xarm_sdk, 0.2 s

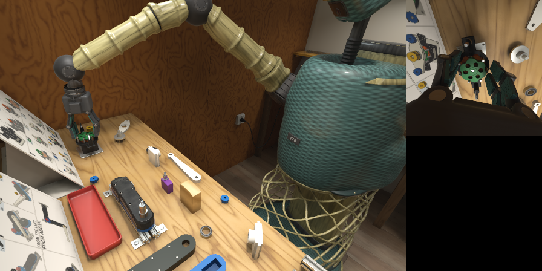R 922 -325 81, 0 -1 -100, -99 17 0, 64. Base. Camera 814 501 485, -37 -79 -49, -92 40 4
arm.set_servo_cartesian([922.4, -325.0, 81.3, -179.8, -0.6, -99.6])
arm.set_gripper_position(482)
base.move(0.0, 0.0, 0.0)

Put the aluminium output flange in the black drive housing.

arm.set_servo_cartesian([921.7, -325.0, 103.9, -179.9, -0.6, -99.6])
